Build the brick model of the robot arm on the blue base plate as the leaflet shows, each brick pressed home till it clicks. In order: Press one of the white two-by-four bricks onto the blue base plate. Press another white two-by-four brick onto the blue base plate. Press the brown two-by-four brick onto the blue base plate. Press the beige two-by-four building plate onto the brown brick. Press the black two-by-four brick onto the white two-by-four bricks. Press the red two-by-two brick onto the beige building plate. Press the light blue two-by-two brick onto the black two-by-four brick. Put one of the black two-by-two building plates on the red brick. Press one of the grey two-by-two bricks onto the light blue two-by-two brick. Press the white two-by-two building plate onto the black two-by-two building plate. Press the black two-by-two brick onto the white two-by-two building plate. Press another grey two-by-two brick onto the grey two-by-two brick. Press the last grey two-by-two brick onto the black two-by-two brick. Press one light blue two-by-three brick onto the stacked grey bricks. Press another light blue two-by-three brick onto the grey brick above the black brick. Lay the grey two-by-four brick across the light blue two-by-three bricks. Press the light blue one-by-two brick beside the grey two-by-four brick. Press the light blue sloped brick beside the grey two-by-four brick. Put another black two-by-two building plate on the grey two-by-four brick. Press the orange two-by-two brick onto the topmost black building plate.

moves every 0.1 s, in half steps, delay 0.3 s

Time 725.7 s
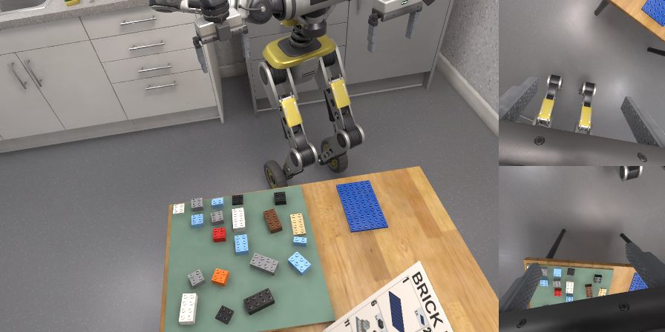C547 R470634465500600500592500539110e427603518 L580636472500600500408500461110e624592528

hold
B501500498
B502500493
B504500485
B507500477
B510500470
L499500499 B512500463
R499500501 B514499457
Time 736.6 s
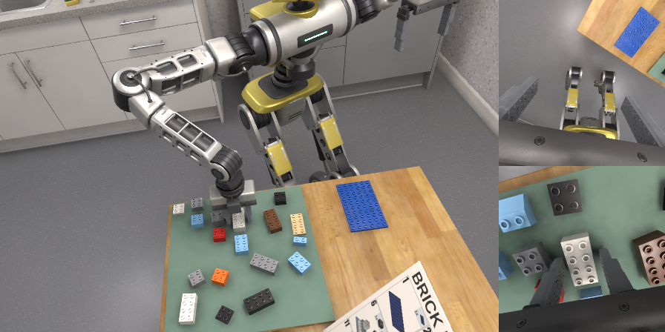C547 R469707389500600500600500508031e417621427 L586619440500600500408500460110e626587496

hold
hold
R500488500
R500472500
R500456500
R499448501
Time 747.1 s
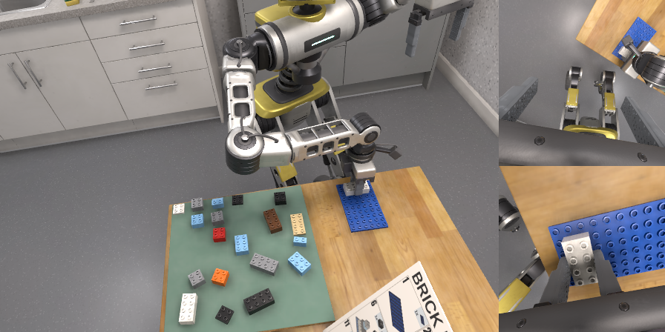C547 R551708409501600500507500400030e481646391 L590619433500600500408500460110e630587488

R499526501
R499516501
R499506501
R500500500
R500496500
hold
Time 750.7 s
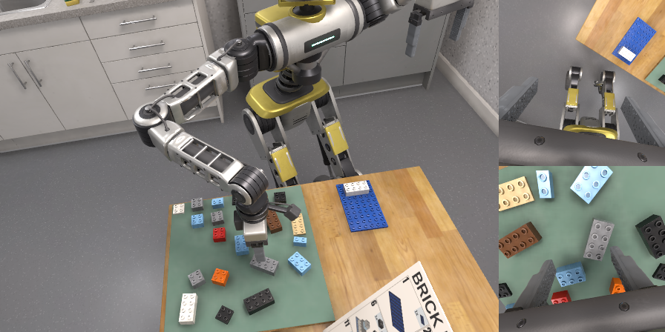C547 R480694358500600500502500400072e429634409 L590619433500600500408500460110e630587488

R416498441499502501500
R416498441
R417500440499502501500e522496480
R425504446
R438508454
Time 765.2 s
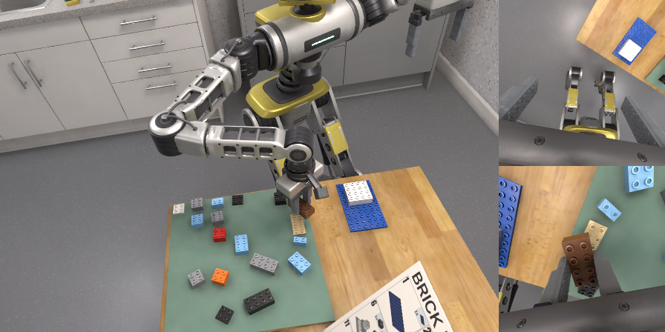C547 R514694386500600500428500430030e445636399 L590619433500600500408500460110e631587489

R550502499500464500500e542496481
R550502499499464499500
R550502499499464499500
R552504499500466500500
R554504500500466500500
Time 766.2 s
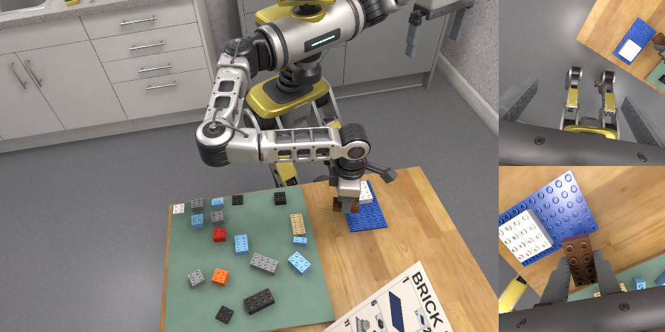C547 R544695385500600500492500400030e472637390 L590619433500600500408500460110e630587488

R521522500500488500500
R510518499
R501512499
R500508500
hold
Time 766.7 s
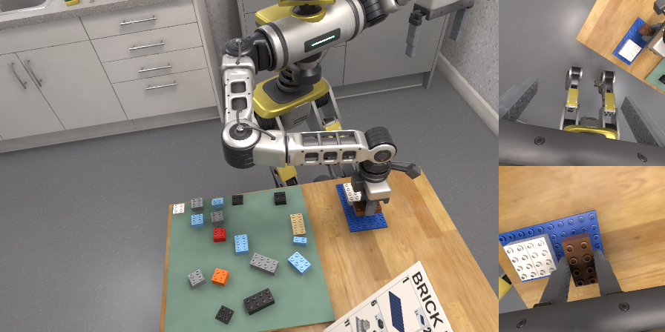C547 R553700385500600500508500400030e482640390 L590619433500600500408500460110e630587489

R500502500
hold
hold
hold
R499512501
R497524500
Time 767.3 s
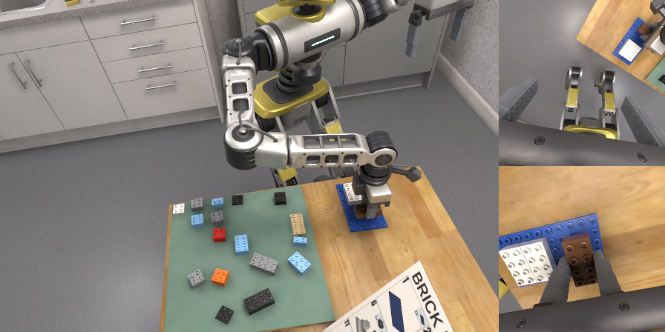C547 R553702385500600500507500400030e482640390 L590619433500600500408500460110e630587489

R499524499
R500516500
R500510500
R500508500
R500508500
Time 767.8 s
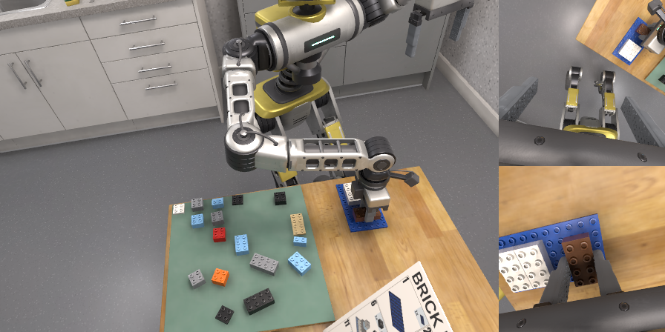C547 R553706385500600500507500400030e482642390 L590619433500600500408500460110e630587489

R500510500
R500514500
R500522500
R500528500
R500532500
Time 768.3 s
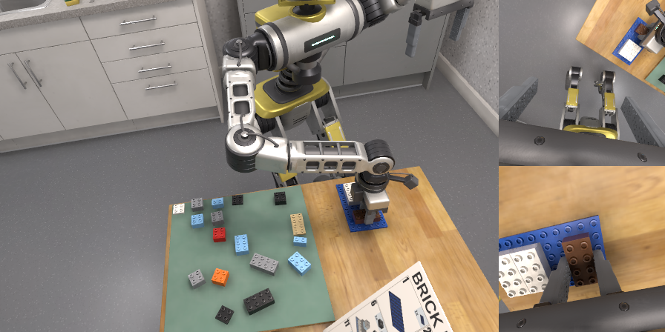C547 R553708385500600500507500400030e482643391 L590619433500600500408500460110e630587488

R500528500
R499526501
R499516501
R499506501
R500500500
R500496500
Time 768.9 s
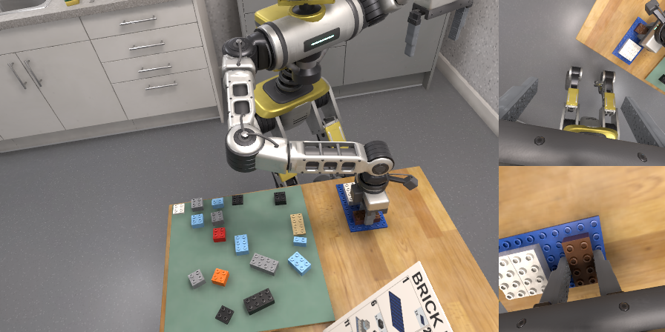C547 R553709385500600500507500400030e482644391 L590619434500600500408500460110e630587489

R500494500
hold
hold
hold
R500504500
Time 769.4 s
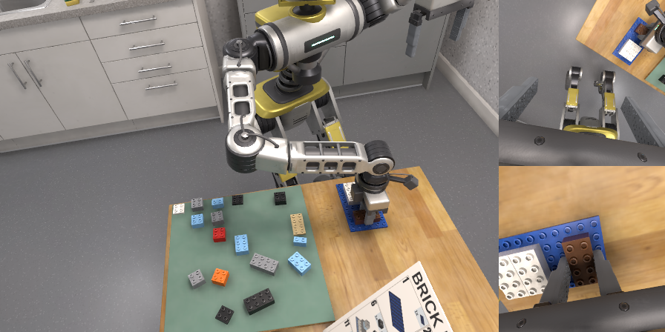C547 R553708385500600500507500400030e482643391 L590619433500600500408500460110e630587489

R500506500500500500510
R500504500500500500509
hold
hold
R499496501
R499476501
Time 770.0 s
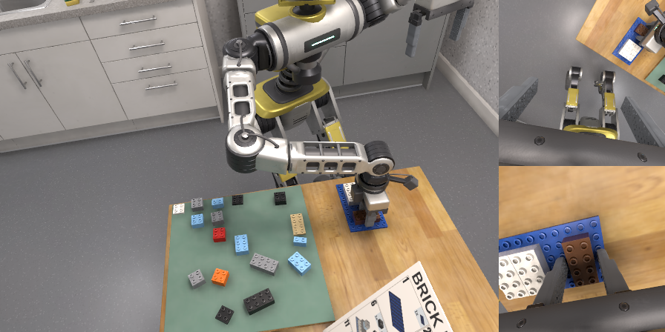C547 R553709385500600500507500400039e482644391 L590619433500600500408500460110e630587489

R494452500
R463444498
R429448496500500500533
R405466496
R398482497
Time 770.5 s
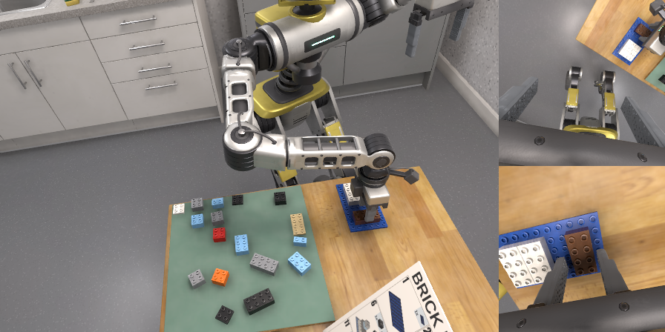C547 R550700385500600500507500400039e478640390 L590619433500600500408500460110e630587489

R395492497500502500500
R397498495e403484533
R405504496
R419506497
R442514498
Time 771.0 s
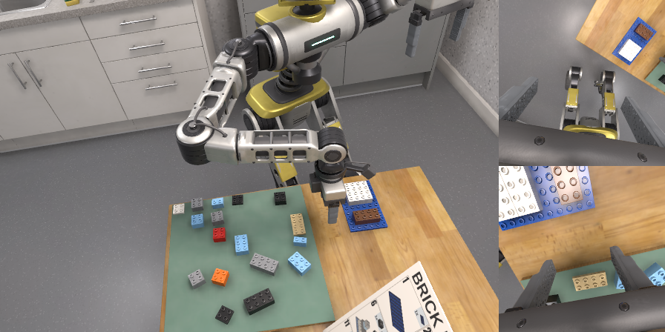C547 R522695383500600499506499400072e451636396 L590619433500600500408500460110e630587489

R466518498501500501500
R485514498
R494504500
hold
R500500500
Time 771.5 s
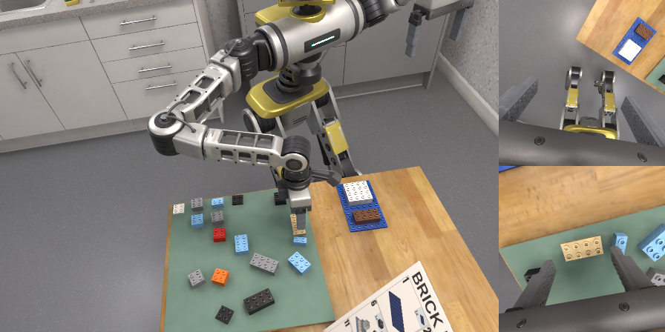C547 R509698383500600500507500400072e439636402 L590619433500600500408500460110e630587489

R501504499500500500497
R504518502
R507534502
R506540500
R501536499
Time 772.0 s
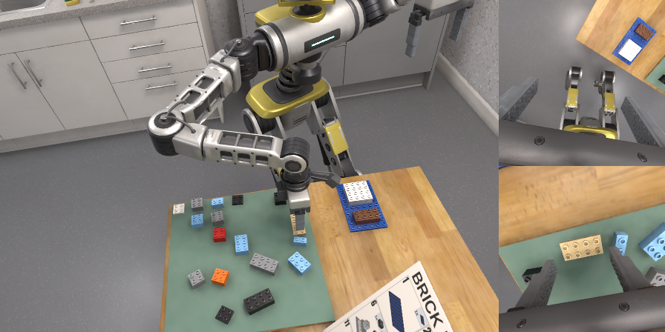C547 R509700383500600500507500400069e440636402 L590619433500600500408500460110e630587488

R500528500
R499520501
hold
R500502500
R500500500500500500460
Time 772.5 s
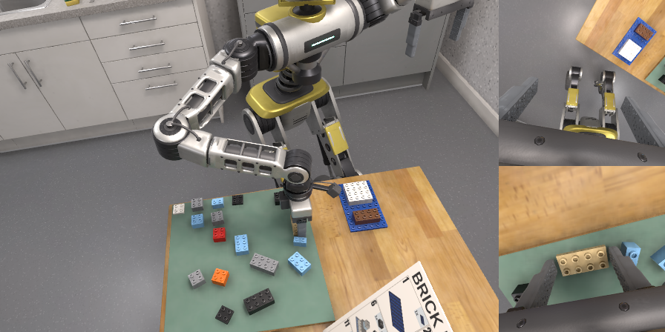C547 R509708383500600500507500400069e441639401 L590619433500600500408500460110e630587488

R500500500500500500460
R500502500500500500460
R500502500500500500490
R500500500500500500490
R500500500500500500490
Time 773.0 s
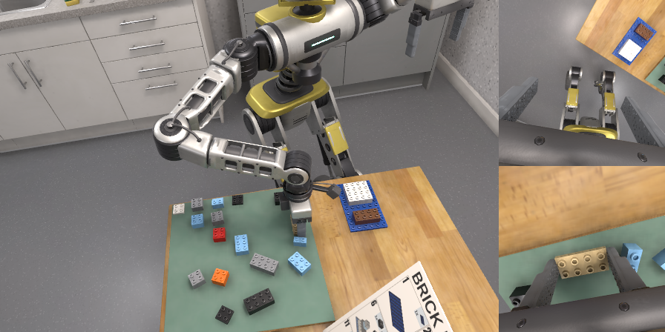C547 R509709383500600500506500400063e441639401 L590619433500600500408500460110e630587488

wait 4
R500476500
R503452500500502500500
R511446501500514500500
R521452500500526500500
R533464501500534500500
R538480501501536501500
R540490500500536500500
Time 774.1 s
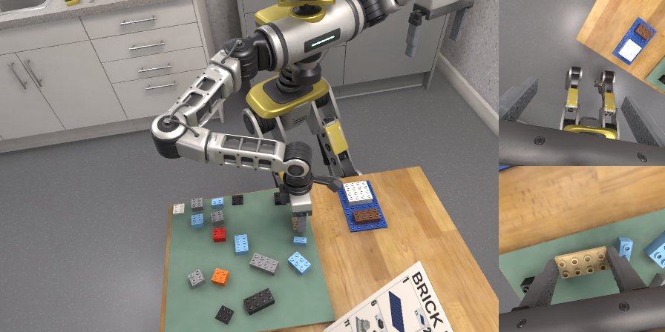C547 R511700383500600500499500400063e442636400 L590619433500600500408500460110e630587488

R537494499500536500500
R534496502500536500500e532492485
R534496502499536499500e529494488
R533498501499536499500
R531500499501534499500
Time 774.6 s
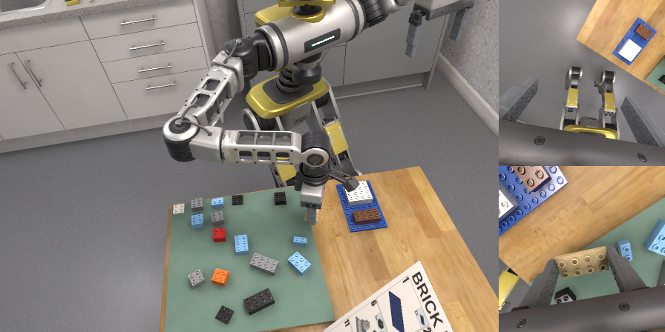C547 R521695383499600500466500406063e451636395 L590619433500600500408500460110e630587488

R531500499500534500500
R531500502500536500500
R531502502500536500500
R533502501500536500500
R531500499499536499500
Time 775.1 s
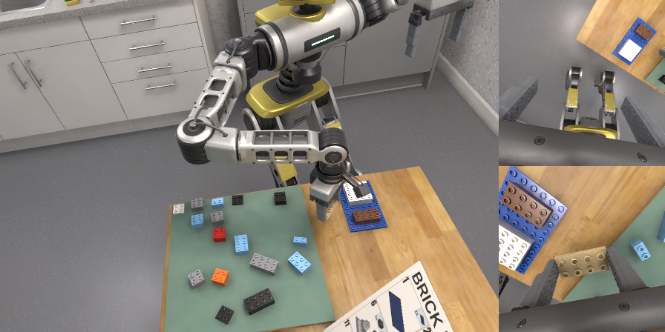C547 R530695383500600500436500423063e459637393 L590619433500600500408500460110e631587489

R533500501499536499500
R534502502500536500500
R534502502500534500500
R535504501500534500500
R537506499500536500500
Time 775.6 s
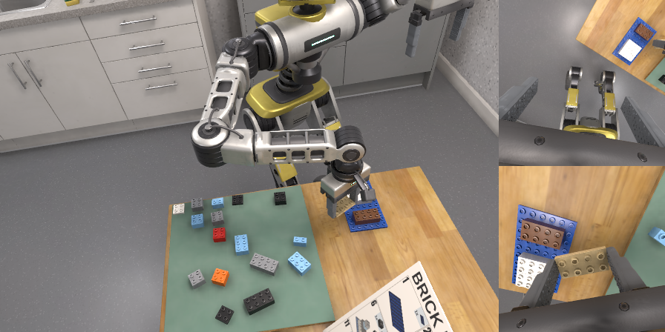C547 R539695384500600500414500449063e468638391 L590619433500600500408500460110e631587489

R543508500500536500500
R543512500499534499500
R533518501499526499500
R520522501500518500500
R508518501
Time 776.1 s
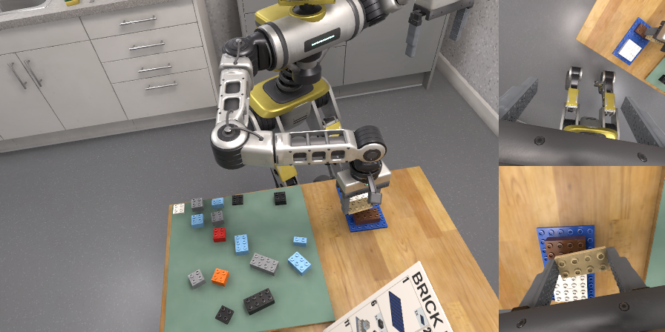C547 R550697384500600500401500484063e478640390 L590619433500600500408500460110e631587489

R503512500
R500506500
R500504500
R500504500
hold
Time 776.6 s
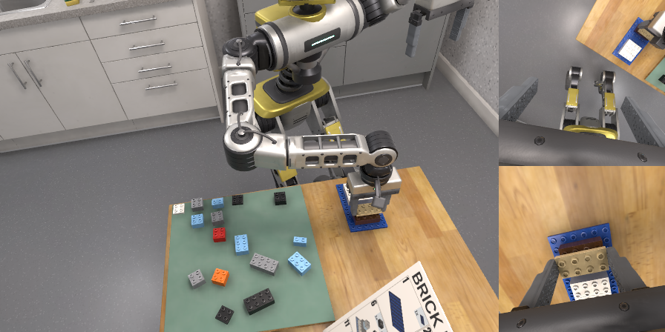C547 R553701384500600500400500492063e481642390 L590619433500600500408500460110e631587489

hold
hold
R500506500
R500512500
R500512500
R500510500
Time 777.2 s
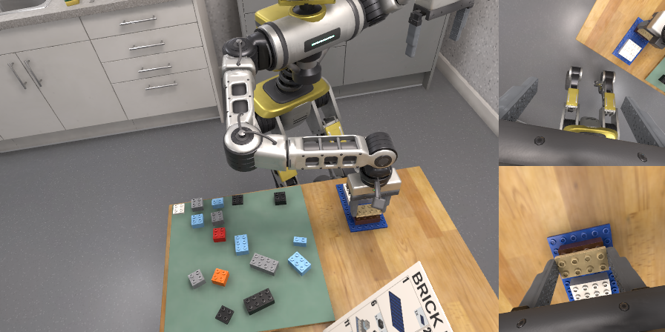C547 R553702384500600500400500492063e481642390 L590619433500600500408500460110e631587489

R500510500
R500510500
R500514500
R500522500
R500528500
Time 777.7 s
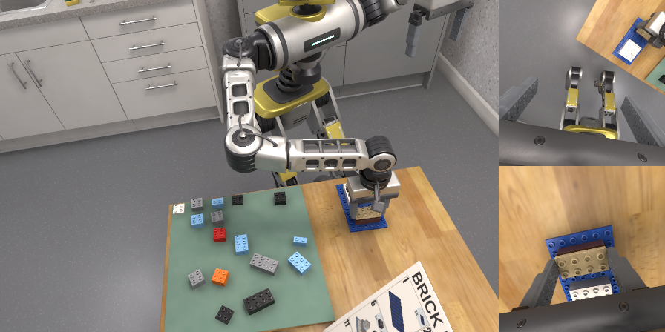C547 R553705384500600500400500492063e482643391 L590619433500600500408500460110e631587489

R500532500e503504500
R500528500e503504500
R500526500
R500516500
R499506501
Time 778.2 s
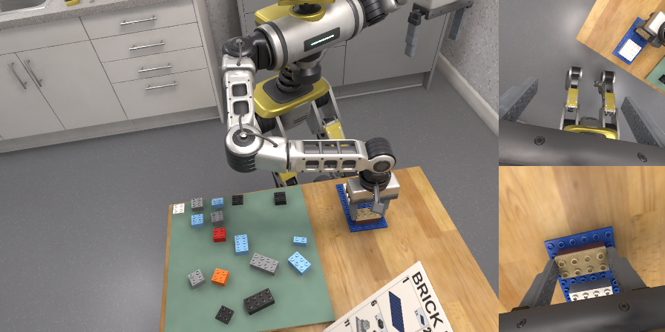C547 R553706384500600500400500492063e482643391 L590619434500600500408500460110e631587488

R500500500
R500496500
R500494500
hold
hold
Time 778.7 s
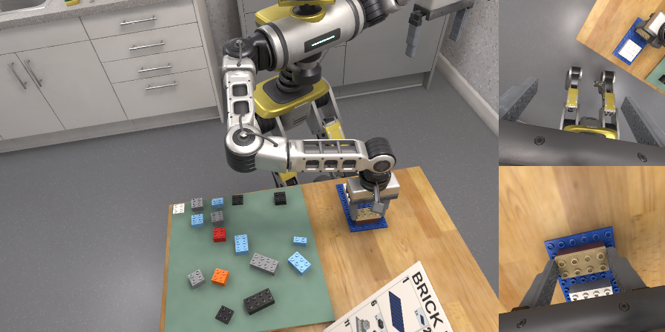C547 R553705384500600500400500492063e482643390 L590619433500600500408500460110e630587489

hold
R500502500
R500506500500502500510
R500506500500502500508
hold
hold
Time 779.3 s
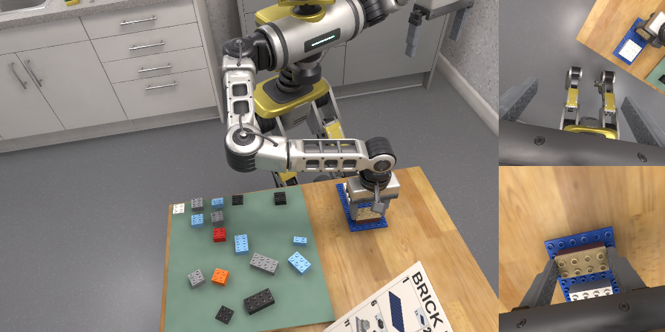C547 R553706384500600500400500493073e482643391 L590619433500600500408500460110e630587489

R499496501
R497476500500502500500
R491454492500506500500
R465448472500516500500
R436456452500526500475
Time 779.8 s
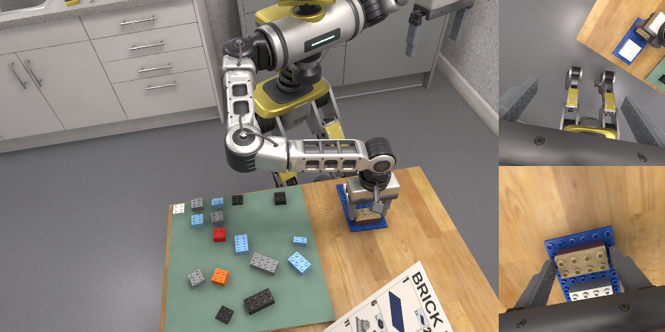C547 R553702384500600500400500494071e481642390 L590619433500600500408500460110e630587489

R422474446500532500500
R424488444500536500500
R427496447500538500500
R431500449500536500500
R433500452500536500500
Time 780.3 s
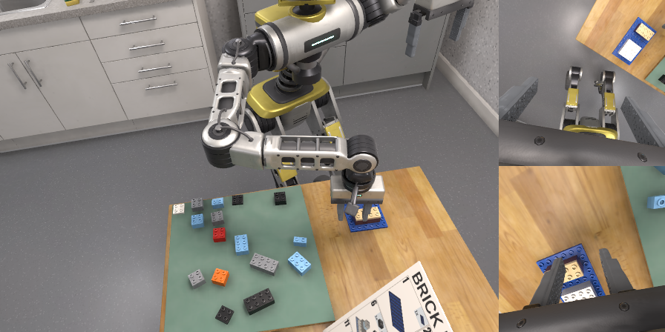C547 R537694372500600500402500518046e467638391 L590619433500600500408500460110e630587489

R438500454500536500500
R438500454500536500500
R438500454501536501500
R436500455500538500500
R436500455499538501500
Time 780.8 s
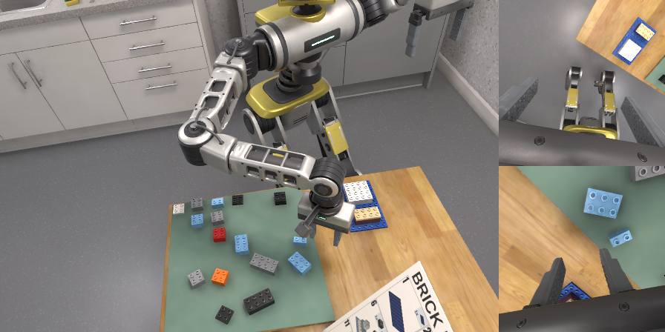C547 R519694359500600500414500550046e456637394 L590619433500600500408500460110e630587489

R433498452499536501500
R434498449500536500500
R428500446500536500500e487494506
R424502444500536500500e491494505
R427504447500530500500e497498503
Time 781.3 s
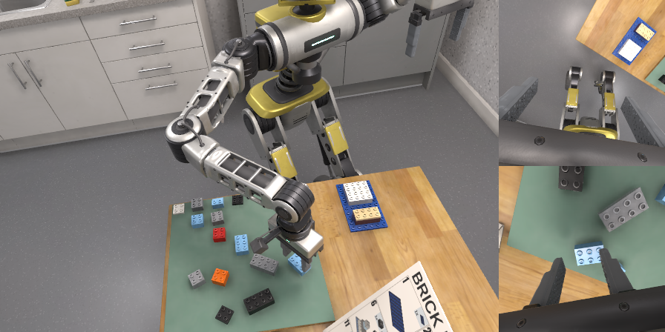C547 R501694346500600500437500577046e450637396 L590619433500600500408500460110e630587489

R435510454499524501500e504500496
R454516466499516501500
R474516480499510501500
R488512492
hold
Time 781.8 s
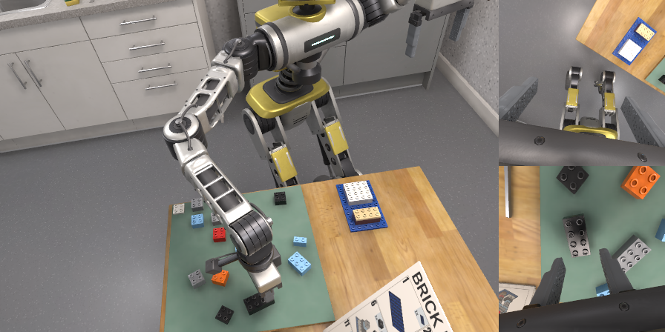C547 R483696332500600500459500591046e450636396 L590619433500600500408500460110e630587489

R500500500500500500500
hold
R501502499
R503516500
R501532501
R499538501
R499536501
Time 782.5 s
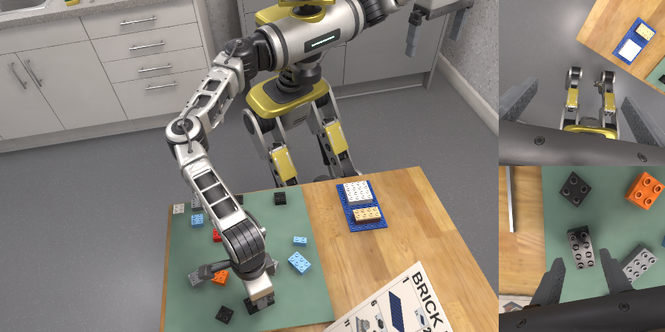C547 R482699331500600500461500592046e450637396 L590619433500600500408500460110e630587488

R500528500
R500518500
R500508500
hold
hold
